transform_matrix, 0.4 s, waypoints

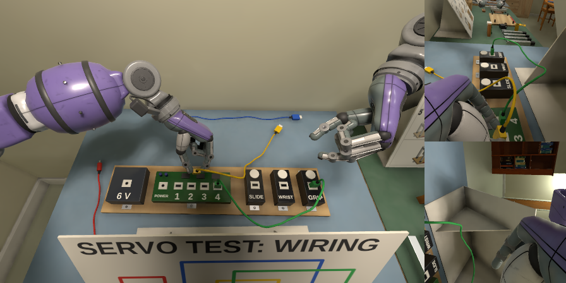R 315 -201 1034, -7 81 -58, -100 -9 0, 13, tips 15 27 124, 15 67 125, 6 44 74, -10 40 66. L 320 38 917, -61 2 -79, -14 98 14, 5, tips 15 -33 124, 16 -62 125, 7 -44 64, -10 -43 57. Base. Head 0 59. Camera 137 0 1340, 52 0 -86, 0 -100 0
right matrix: 0.052 -0.996 -0.069 0.315 -0.573 -0.086 0.815 -0.201 -0.818 -0.003 -0.576 1.034; gripper: 0.013; thumb: 0.015 0.027 0.124; index: 0.015 0.067 0.125; middle: 0.006 0.044 0.074; ring: -0.010 0.040 0.066
left matrix: -0.781 -0.144 -0.607 0.320 -0.198 0.980 0.023 0.038 0.592 0.138 -0.794 0.917; gripper: 0.005; thumb: 0.015 -0.033 0.124; index: 0.016 -0.062 0.125; middle: 0.007 -0.044 0.064; ring: -0.010 -0.043 0.057
base: 0.000 0.000 0.000
head: 0.001 1.028

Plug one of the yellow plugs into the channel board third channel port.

right matrix: 0.052 -0.996 -0.069 0.315 -0.573 -0.086 0.815 -0.201 -0.818 -0.003 -0.575 1.034
left matrix: -0.706 -0.004 -0.708 0.307 -0.015 1.000 0.010 0.022 0.708 0.017 -0.706 0.901; gripper: 0.000; thumb: 0.015 -0.041 0.122; index: 0.017 -0.053 0.123; middle: 0.007 -0.045 0.064; ring: -0.011 -0.043 0.057
